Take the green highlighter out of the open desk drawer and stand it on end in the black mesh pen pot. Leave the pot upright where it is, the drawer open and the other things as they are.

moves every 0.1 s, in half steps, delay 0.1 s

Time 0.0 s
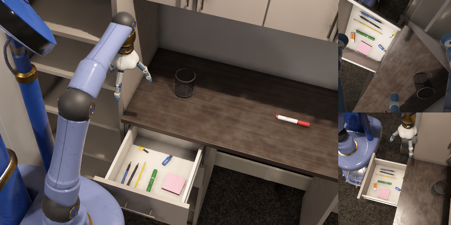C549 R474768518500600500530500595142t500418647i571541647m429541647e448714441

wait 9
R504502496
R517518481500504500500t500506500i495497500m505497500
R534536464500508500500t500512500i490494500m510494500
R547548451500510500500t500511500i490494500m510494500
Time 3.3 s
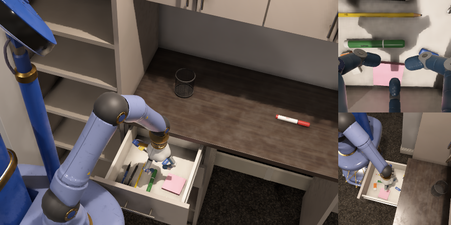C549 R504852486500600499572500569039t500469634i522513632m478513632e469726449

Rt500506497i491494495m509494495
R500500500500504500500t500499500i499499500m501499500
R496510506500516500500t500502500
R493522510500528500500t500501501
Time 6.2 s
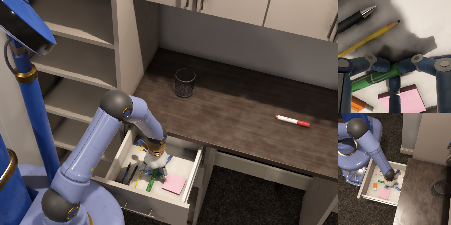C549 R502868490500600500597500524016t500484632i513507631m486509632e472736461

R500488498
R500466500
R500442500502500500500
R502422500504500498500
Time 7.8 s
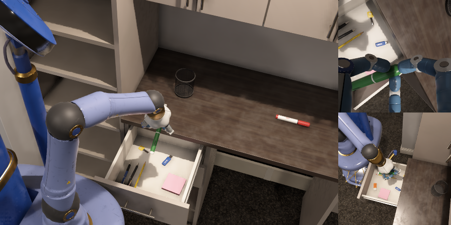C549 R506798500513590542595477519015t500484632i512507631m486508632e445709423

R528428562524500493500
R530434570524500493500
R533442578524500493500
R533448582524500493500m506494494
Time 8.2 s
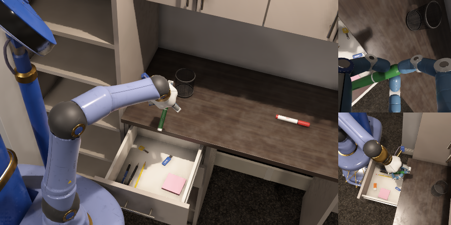C549 R512783515517581557594470515015t500484632i512507631m486508632e446709424

R533456582522500493500
R535464582522500493500e530516538
R535470580520500495500
R531476572518500495500
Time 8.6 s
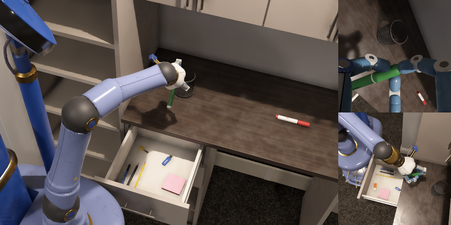C549 R520773534520570568593464510015t500484632i512507631m486508632e452712431

R521484551514500495500
R509492521
R502498504
hold
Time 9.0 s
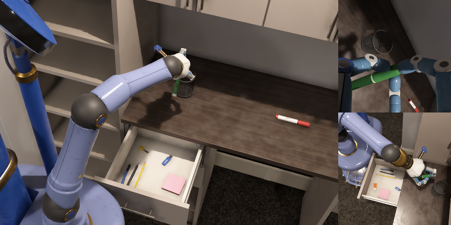C549 R523770543521565573592462507015t500484632i512507631m486508632e457715436

hold
R510498527508500498500
R520494557516500495500i497499499m507493494
R523496575522500493500
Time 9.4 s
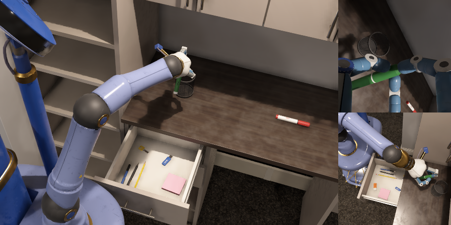C549 R525769547522561576592460506015t500484632i512507631m486508632e458716437

R523494579528500492500
R523494579530500492500
R523500577529500490500
R518518567525500490500
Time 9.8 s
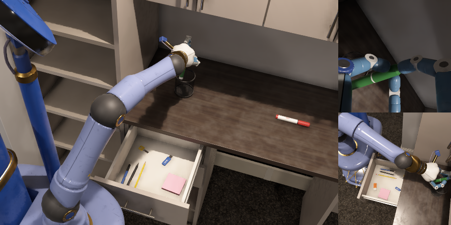C549 R529768565525544586589455498015t500484632i511507631m486508632e468723444

R515538551522500493500
R512550525518500495500
R508554503512500497500i498498499
R504548494
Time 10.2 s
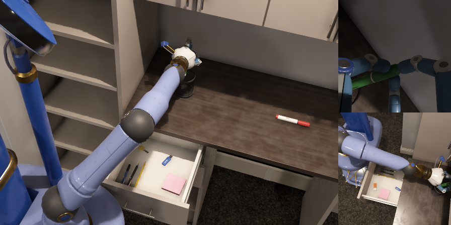C549 R532778574527532591587452491015t500484632i511507631m486508632e488737443

R500546494
R496544494
R494544494
R496540494e531550486
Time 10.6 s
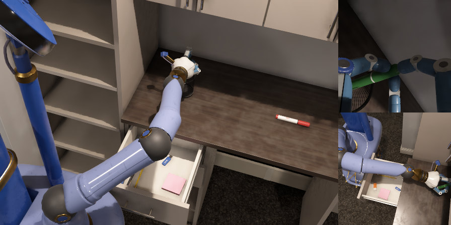C549 R532788572527530592587452490014t500484632i511507631m486508632e500750437

R498536494
R500530496
R498524496
R498514498i499499500
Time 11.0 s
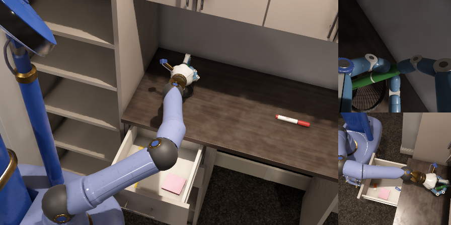C549 R531795571526530592587452491014t500484632i511507631m486508632e506759435

hold
hold
hold
Rt500504498i499499499m506495495
Rt500501500m502498499
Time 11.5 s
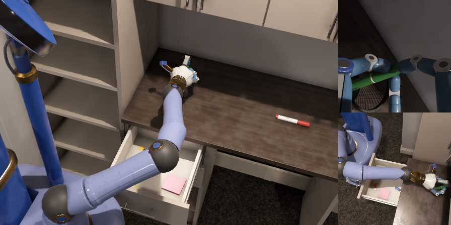C549 R531796571526530592587452491015t500484632i512507632m486508632e507761435

Rt500499500i501500500m499500500
Rt500498500i501501500m499501500
Rt500498499i502501500m498501499
Rt500498499i503502500m498501499
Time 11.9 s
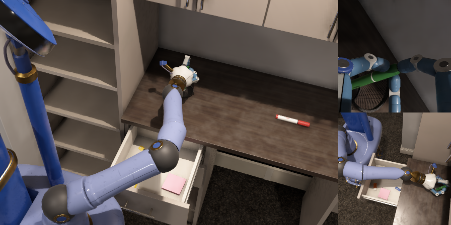C549 R531796571526530592587452491017t500482633i512507632m485509632e507761435

Rt500495500i507504500m495503500
Rt500494501i507504501m495503501
Ri506504501
hold
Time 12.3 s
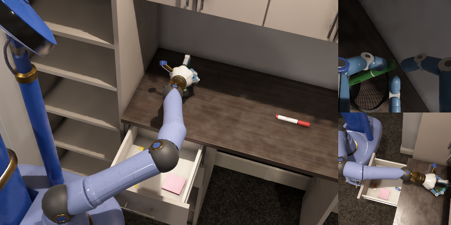C549 R531796571526530592587452491027t500478632i518510632m481511632e507761435

hold
hold
R500494496
R495472482
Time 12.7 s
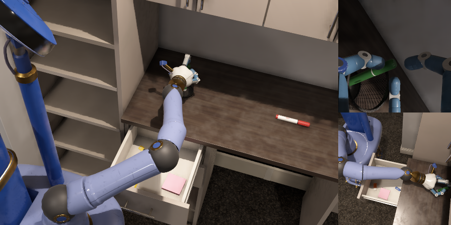C549 R531796571526530592587452491033t500475633i521512633m479512632e507761435

R488446465
R483436445
R482436431
R481446427
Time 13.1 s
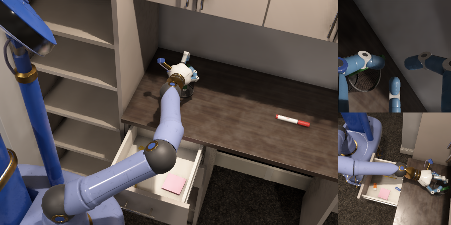C549 R529785562527530592587452490033t500475633i521513633m479512632e504751427

R482458437
R488476463
R495492488
hold
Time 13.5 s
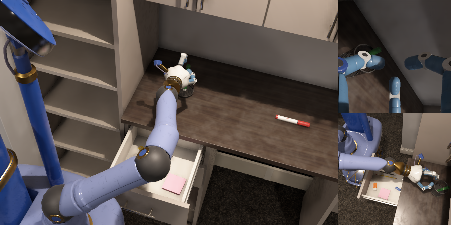C549 R526777551526530592587452490033t500475633i521513633m479512632e500741415

hold
hold
hold
R500498500
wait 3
